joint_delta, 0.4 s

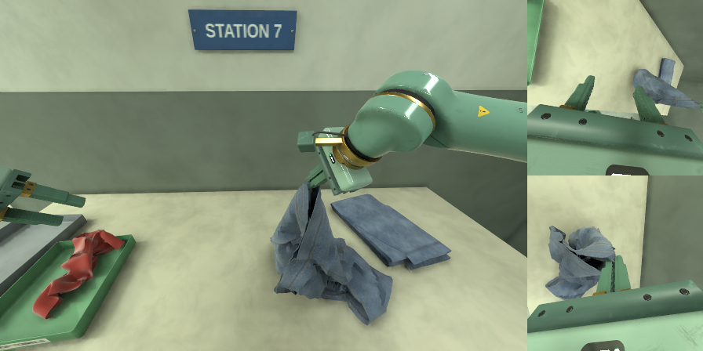R joints 117 47 -88 124 -123 90 -53, 464 -129 1221, 53 24 -81, 79 21 58, 2. L joints 54 94 -35 111 -86 78 9, 433 392 1187, 45 -46 -76, 10 -82 56, 65. Torso joints 379. Base. Head -3 31. Camera 142 -4 1439, 85 -4 -52, -5 -100 0

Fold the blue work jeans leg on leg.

R425449491513444452601502 L500500500500501499499500 B500500500 E500500
